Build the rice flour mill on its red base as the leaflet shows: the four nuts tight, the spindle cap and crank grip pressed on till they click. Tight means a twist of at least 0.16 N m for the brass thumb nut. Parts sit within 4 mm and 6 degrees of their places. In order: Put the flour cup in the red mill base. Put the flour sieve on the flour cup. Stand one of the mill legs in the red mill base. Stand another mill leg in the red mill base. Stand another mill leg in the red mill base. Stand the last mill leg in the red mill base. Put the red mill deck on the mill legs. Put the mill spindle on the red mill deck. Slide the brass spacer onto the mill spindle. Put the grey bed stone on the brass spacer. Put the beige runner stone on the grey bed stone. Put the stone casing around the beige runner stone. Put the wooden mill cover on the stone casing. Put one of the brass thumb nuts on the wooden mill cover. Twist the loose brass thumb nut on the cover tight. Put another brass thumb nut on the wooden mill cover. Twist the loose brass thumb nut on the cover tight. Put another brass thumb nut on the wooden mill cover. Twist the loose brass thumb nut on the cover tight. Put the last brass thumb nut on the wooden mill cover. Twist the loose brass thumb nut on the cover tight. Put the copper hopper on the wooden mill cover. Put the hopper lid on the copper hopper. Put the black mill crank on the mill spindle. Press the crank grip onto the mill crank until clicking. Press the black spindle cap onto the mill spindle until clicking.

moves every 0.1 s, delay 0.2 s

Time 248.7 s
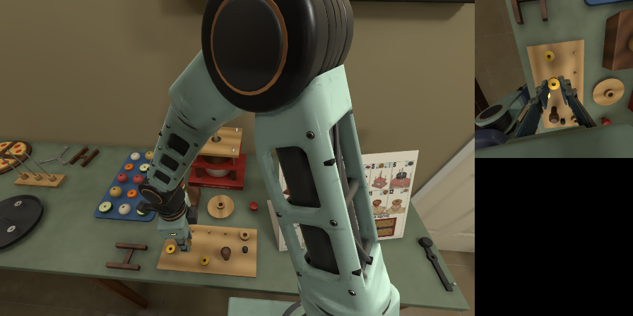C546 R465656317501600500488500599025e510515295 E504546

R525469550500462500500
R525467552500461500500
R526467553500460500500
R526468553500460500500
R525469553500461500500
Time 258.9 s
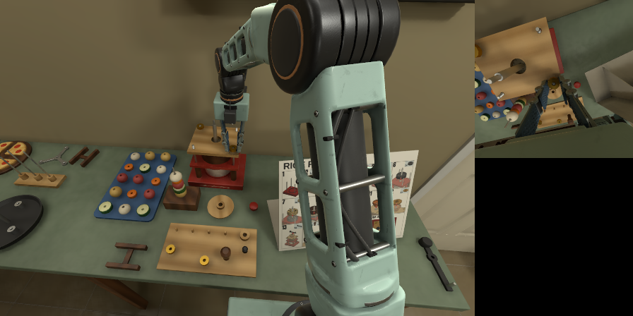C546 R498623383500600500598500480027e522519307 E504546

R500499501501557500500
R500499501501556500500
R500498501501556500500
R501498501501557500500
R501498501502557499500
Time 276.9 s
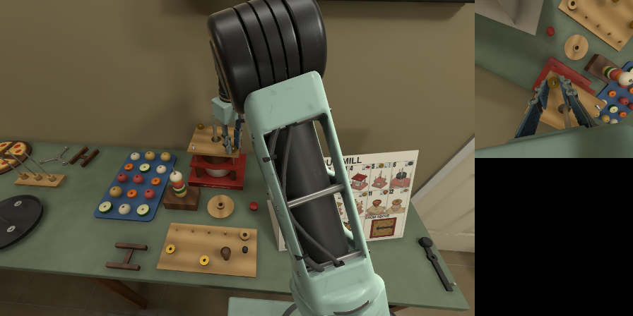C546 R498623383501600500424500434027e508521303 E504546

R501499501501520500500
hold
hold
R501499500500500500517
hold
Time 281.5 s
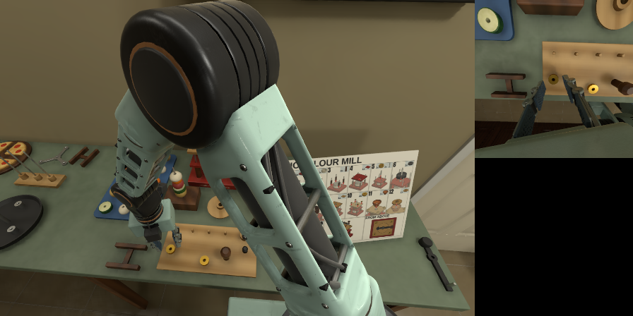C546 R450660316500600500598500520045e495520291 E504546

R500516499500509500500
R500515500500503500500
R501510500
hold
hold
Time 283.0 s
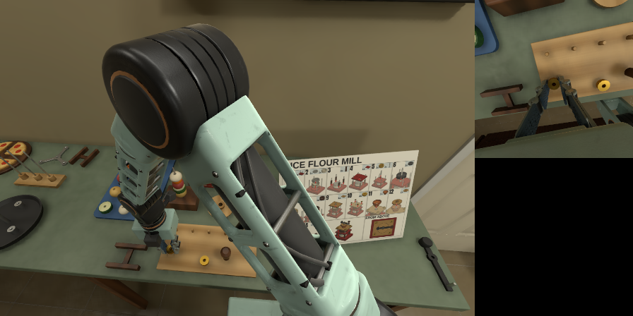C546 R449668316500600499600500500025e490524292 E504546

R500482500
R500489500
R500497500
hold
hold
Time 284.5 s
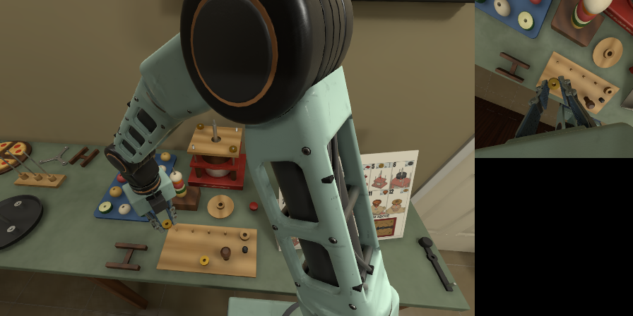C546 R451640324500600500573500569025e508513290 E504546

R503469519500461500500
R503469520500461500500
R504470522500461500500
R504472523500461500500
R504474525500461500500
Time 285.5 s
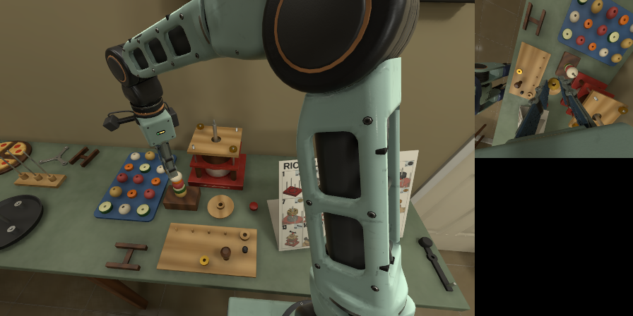C546 R456609349500600499438501579025e521513298 E504546

R507504537500461501500
R507506536500461501500
R508506536501461500500
R507506535501461500500
R506507532501465500500
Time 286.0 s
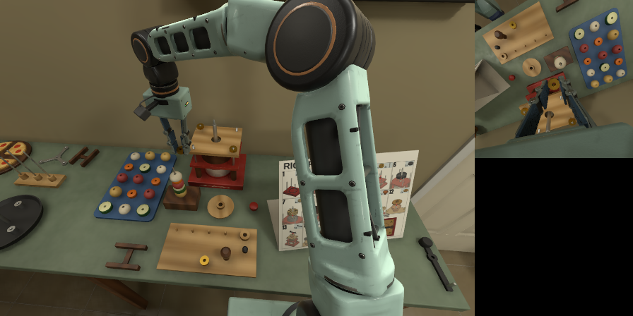C546 R460609369500600499401500516025e524523312 E504546

R505507529501469500500
R504505521500478500500
R503503513500485500500
R501501506
R500500502501498500500
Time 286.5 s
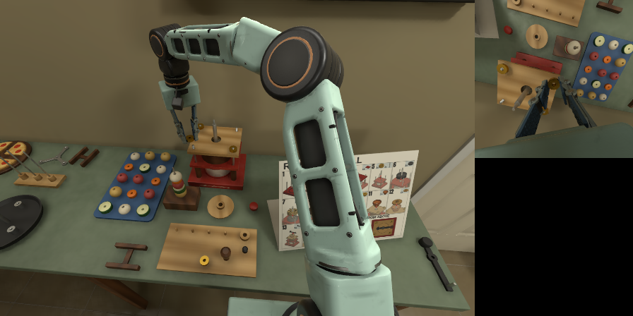C546 R464613385501600499410500457025e524535324 E504546

hold
hold
R501506500
R501513501501500501500
R501514501
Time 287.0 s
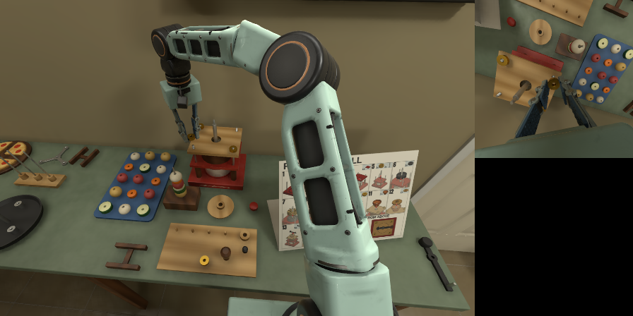C546 R464613387500600500413500451025e524536325 E504546

R500511500
R500511499
R500511500
R500510500
R500508500500504500500
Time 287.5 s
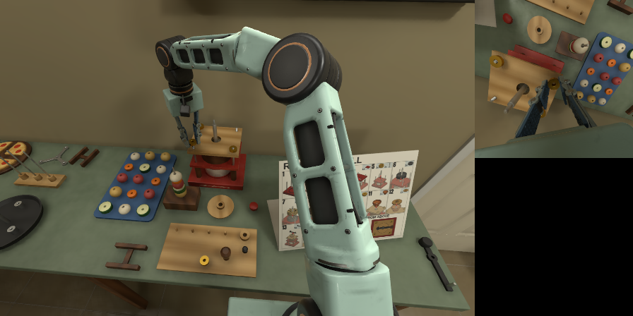C546 R464620387500600501413500451025e525537326 E504546

R500504500500523500500
R500503501500543500500
R500502501500553500500
R500502501500555500500
R500502501500556500500
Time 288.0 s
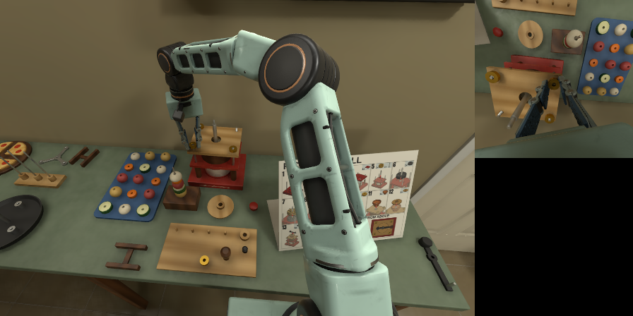C546 R464622387500600501402500483025e523536325 E504546

R500502501500555501500
R500502501500556501500
R500502501500556501500
R500501501500555500500
R500501501500555500500
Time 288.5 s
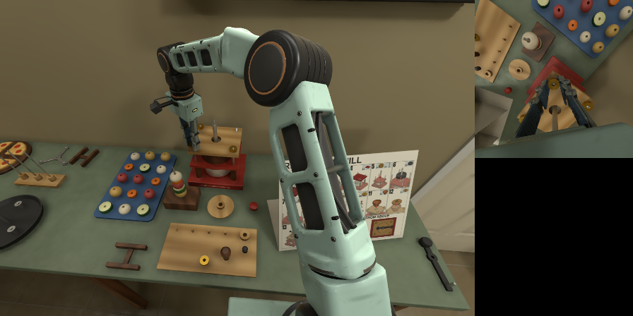C546 R464623387500600501436499577025e518533321 E504546

R500501501501556500500
R500501501501555500500
R500501501501556500500
R500501501501556500500
R500501502501554501500
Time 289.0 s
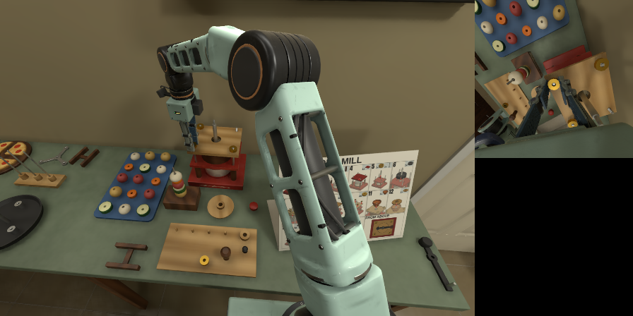C546 R464623387500600500533500594025e513531318 E504546

R500501502501554501500
R500500502501555500500
R500500501501555500500
R501500501501554500500
R501500502501555500500
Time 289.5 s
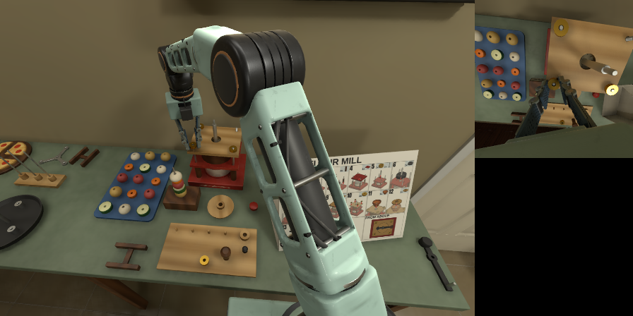C546 R464623387500600500598500518025e507531315 E504546

R501500501501555501500
R501500501501555501500
R501499501501554500500
R501499501501555500500
R501499501501555501500
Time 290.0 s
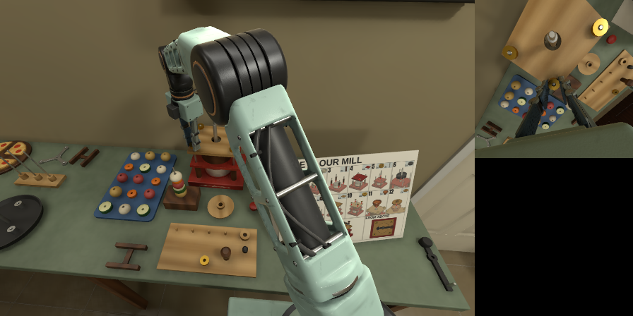C546 R464623387500600500565500424025e501531311 E504546

R501499501501556500500
R501499501501556500500
R501499501502554500500
R501498501502555500500
R500498501502551500500
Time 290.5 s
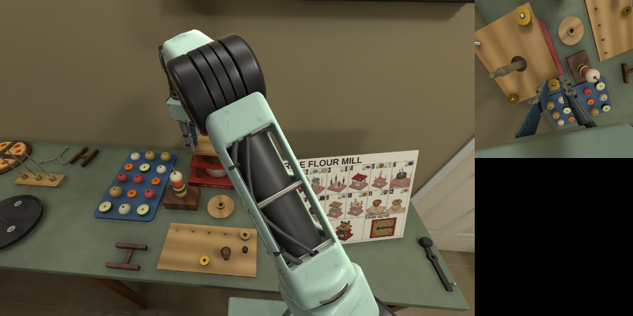C546 R464623387499600500467500406025e495532308 E504546

R500498501501532500500
R500498501501511500500
hold
hold
R501498501501475499514
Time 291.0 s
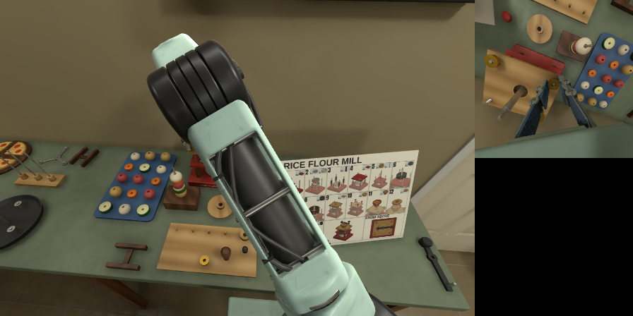C546 R464623387499600500414500449025e491533306 E504546

R501498501501451499511
R501498501500442499500
R500500499499441499500
R499501500500441500500
R500500500500443500500
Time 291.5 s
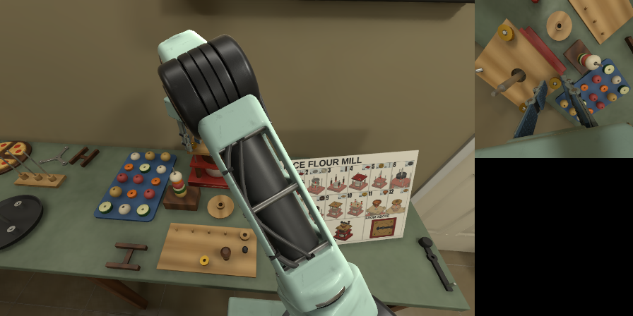C546 R464622387500600501455501411036e494532308 E504546

R501499500500441499500
R500499501499442499500
R499500501499442499500
R500501501499442500500
R499501500500442500500
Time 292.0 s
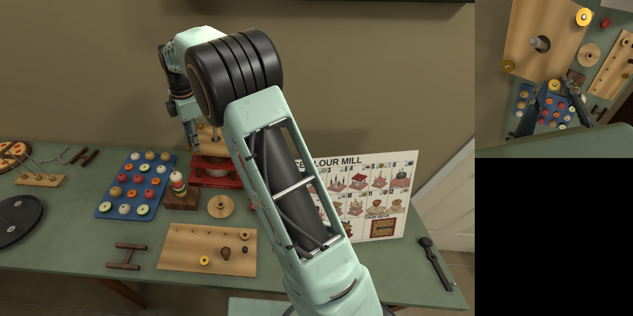C546 R464622388500600501561501421036e501530311 E504546

R499500500500443500500
R499500499499442499500
R500500500499441499500
R499501500500442500500
R499500500500443500500
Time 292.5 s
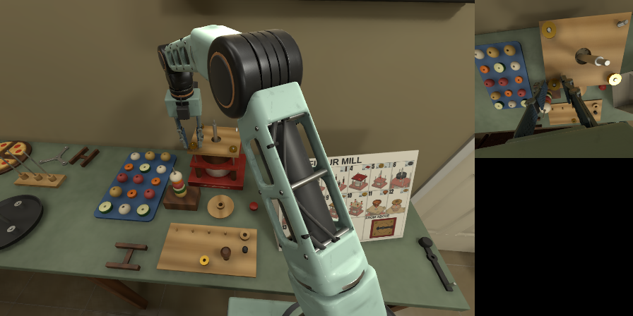C546 R464622388500600501598500519036e507531314 E504546

R500500500500442499500
R500500500500442499500
R499500499500442500500
R500500499500442500500
R500501499500442499500
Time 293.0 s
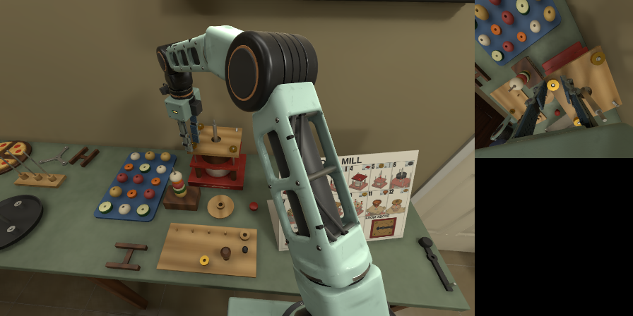C546 R464622388500600501527499596036e513532318 E504546

R500501499500442499500
R500500499499441499500
R501500500500445500485
R500500500500464500500
R500500499500488500500
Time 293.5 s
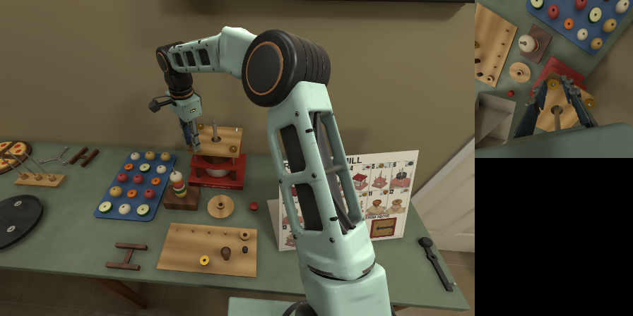C546 R464622387500600501426500567036e518534322 E504546

R499500501500518500500
R498499501500542501500
R498499501500553501493
R498499501501555500500
R498499502501556500500
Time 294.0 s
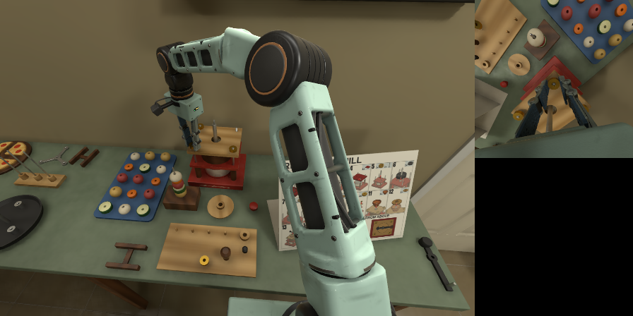C546 R464622387500600500425500566027e519534322 E504546

R498499502501554501500
R499499502501554501500
R499499503501555501500
R499499503501555501500
R499499503501556500500
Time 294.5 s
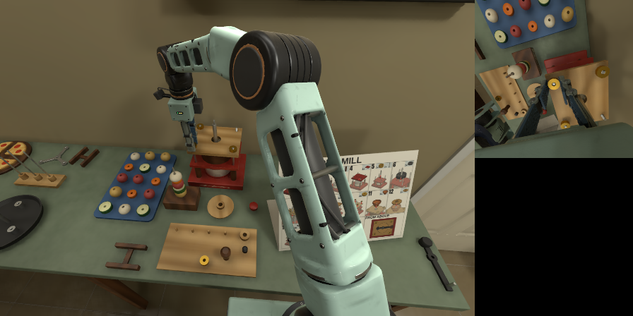C546 R464623387500600500518500598027e513532318 E504546

R499499503501555500500
R500499503502554500500
R500499503502556500500
R500499503502556501500
R501498503502555501500
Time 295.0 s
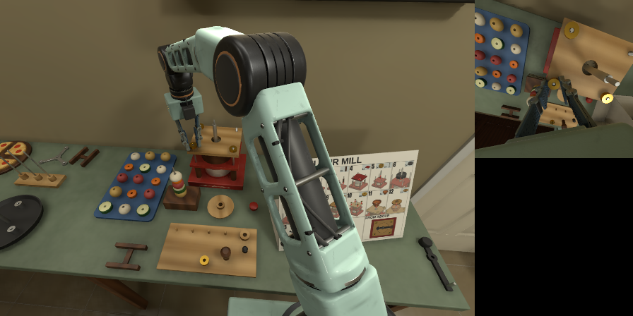C546 R464623387500600500594500535027e507531315 E504546

R501498503501555500500
R501498502501555500500
R501498502502555500500
R501498502502556500500
R501498502501556501500
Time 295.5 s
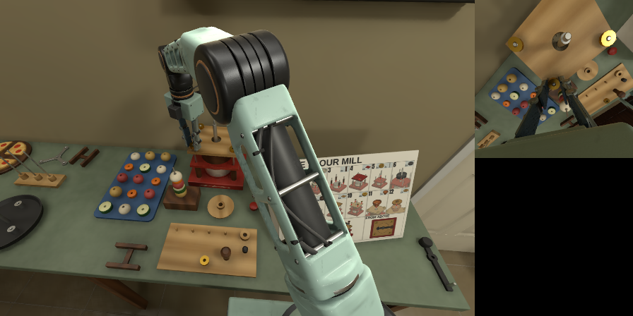C546 R464623387500600500578500438027e502531312 E504546

R501498501502555501500
R501498501502555500500
R501497501501554500500
R500497501501554500500
R500497500501555500500
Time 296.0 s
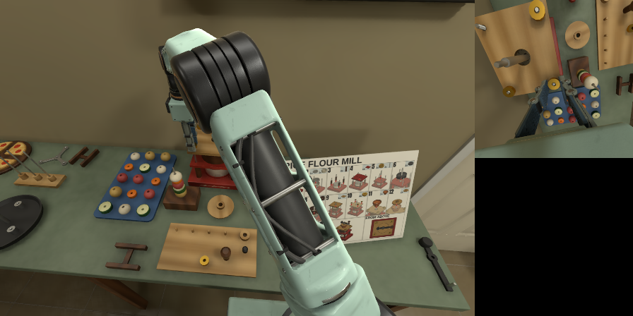C546 R464623387500600500486500401027e496531308 E504546

R500497500501551500500
R500497500501531500500
R500497500501511500500
R500497500501502500500
hold
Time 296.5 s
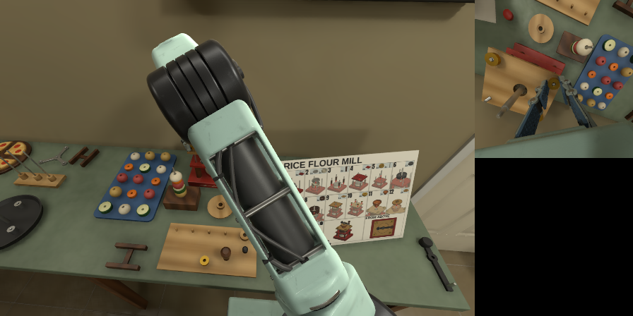C546 R464623387500600500414500448027e491533306 E504546

hold
R500497501500475499514
R501497501500451499509
R501497501500443500500
R500498498499443500500
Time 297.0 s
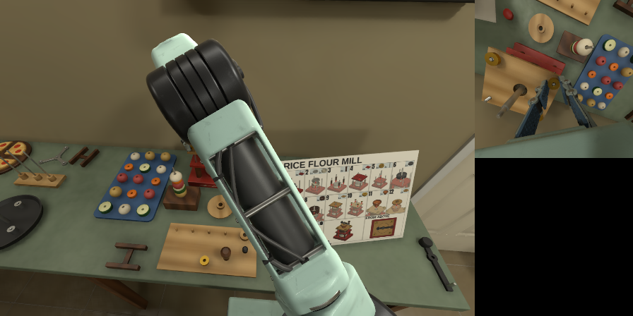C546 R464623387500600500422500438027e492533306 E504546

R500501499499441499500
R500502501500443499500
R501501500500442500500
R501500500499441500500
R500501501499443499500
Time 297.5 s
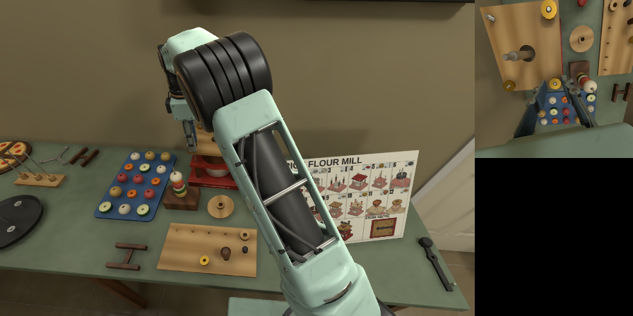C546 R464622387500600501519501402036e498531309 E504546

R499501501500442499500
R499501500500443499500
R499500500499443499500
R499500500499442499500
R499500500499443500500
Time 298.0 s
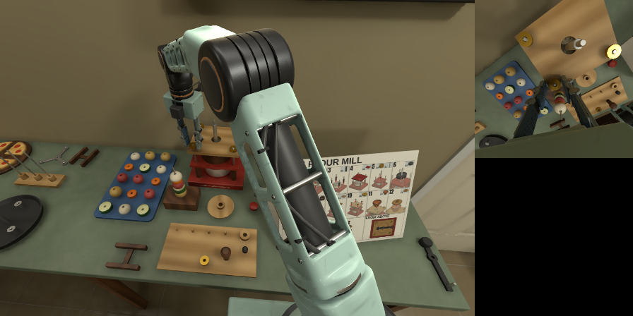C546 R464622388500600502596500473036e504530313 E504546

R499500499500443500500
R499500500500442500500
R499500500500442500500
R500500499500442499500
R500500499500443499500
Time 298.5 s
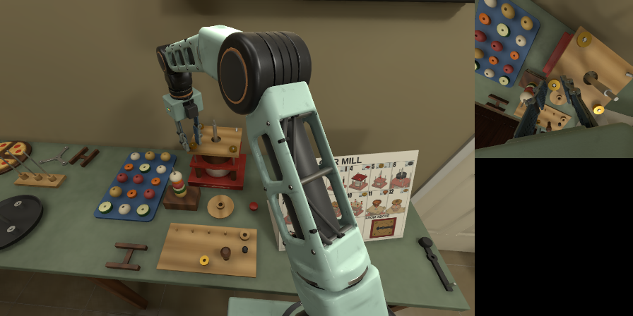C546 R463622388500600501568499574036e510531316 E504546

R500500499499442499500
R500501499499442499500
R500501499500447500485
R500500500500464500500
R500500500500488500500
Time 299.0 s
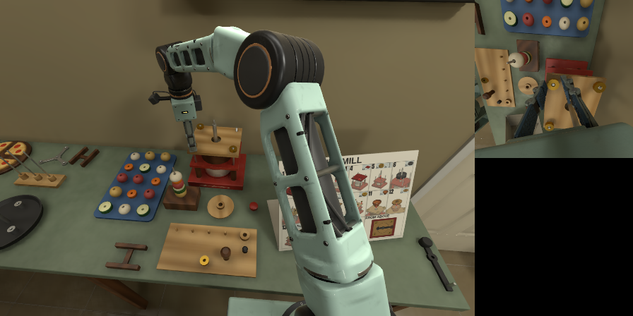C546 R463622387500600501465499594036e516533320 E504546

R499500501500519500500
R499500502501545501500
R499500502501558501500
R499500503501560501492
R499500503500560500500
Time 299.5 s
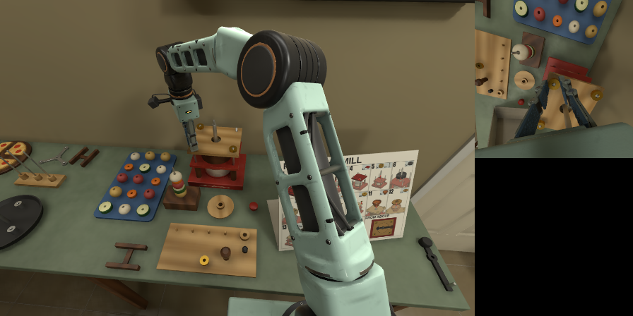C546 R464622387500600501465499594027e516533320 E504546

R499499503501561500500
R500499502501560501500
R500499502501559501500
R500499502501559500500
R500499502501560500500
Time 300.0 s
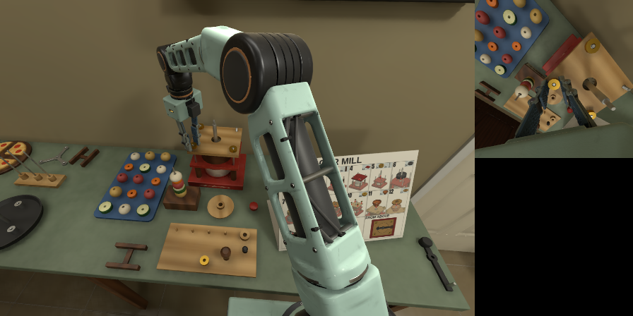C546 R464623387500600500569500573027e510531317 E504546

R500499502501560500500
R500499502501560500500
R500499501501560501500
R500499501502559501500
R500499501501559500500
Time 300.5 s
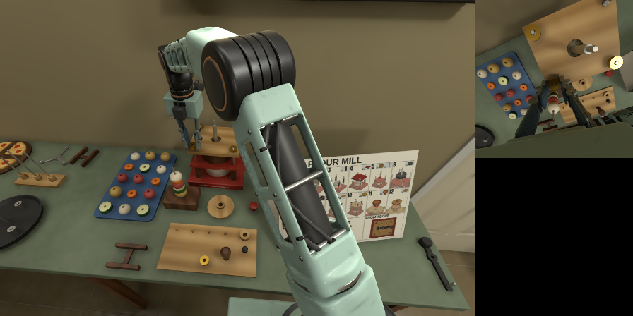C546 R464623387500600500595500470027e504531313 E504546

R500498501501559500500
R500498501501559500500
R500498500501560501500
R499498500502560501500
R499498500502559500500
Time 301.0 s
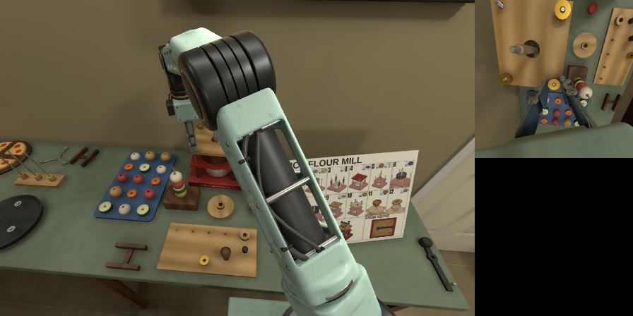C546 R464623387500600500516500401027e498531310 E504546

R499498501501559500500
R499498501501554500500
R499498501501534500500
hold
hold
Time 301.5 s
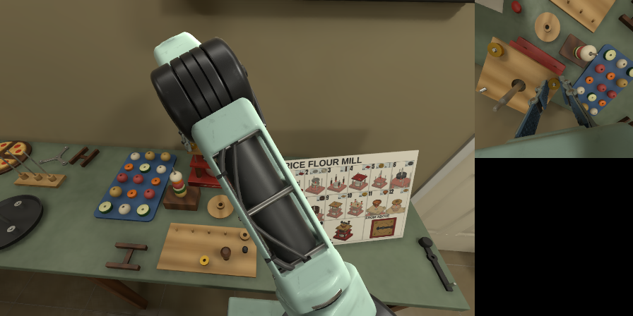C546 R464623387500600500419500441027e492533306 E504546

hold
R499498501501477500514
R500498502501454500509
R501499501500445499500
R501501500499444499500
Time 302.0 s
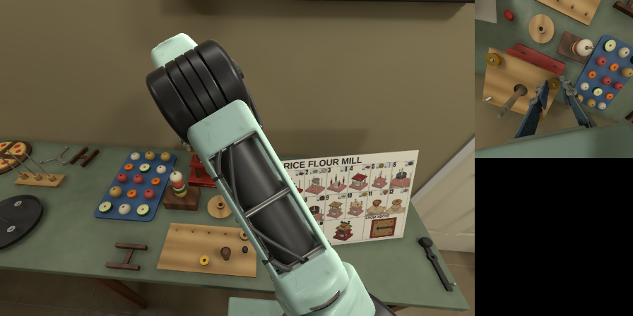C546 R464623387500600501421500439030e492532306 E504546

R500501500499446499500
R500501501500446500500
R500500501500445500500
R500500501499446499500
R500500501499446499500
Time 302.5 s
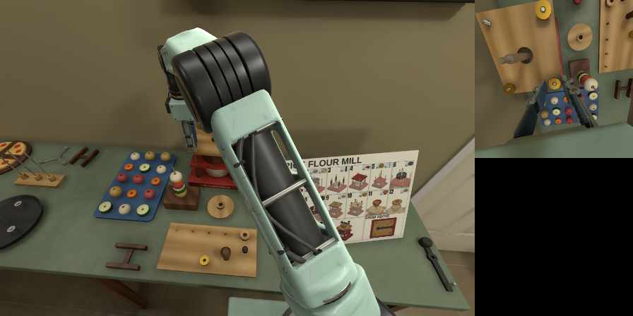C546 R464623387500600501513501401036e498531309 E504546

R500501500499445499500
R500500500500446500500
R499500500500447500500
R499500500499446499500
R499501500499445499500
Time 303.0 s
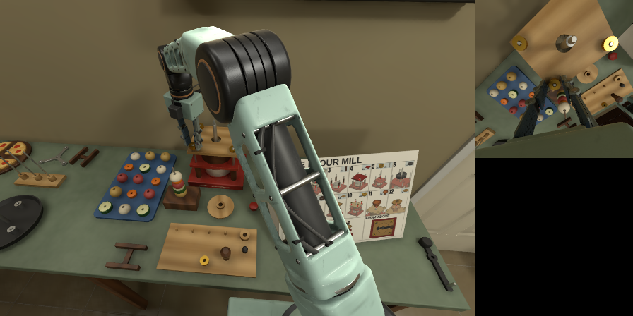C546 R464623388500600501592501461036e504531312 E504546

R500501501500445500500
R500500500500446500500
R499499500500445500500
R499500500500445499500
R500500500500446499500
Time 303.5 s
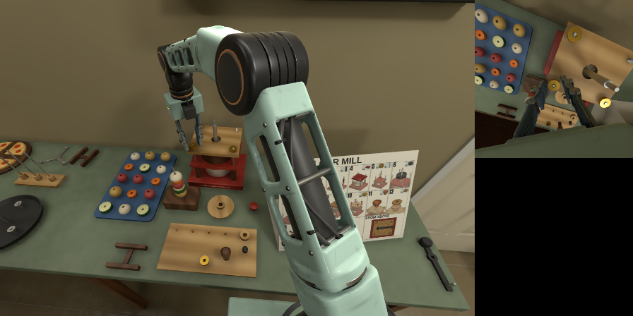C546 R463623388500600501581500559036e509531316 E504546

R499500499499446499500
R500501499499446500500
R500501499500446500500
R500500499500445500500
R500500499500450499485
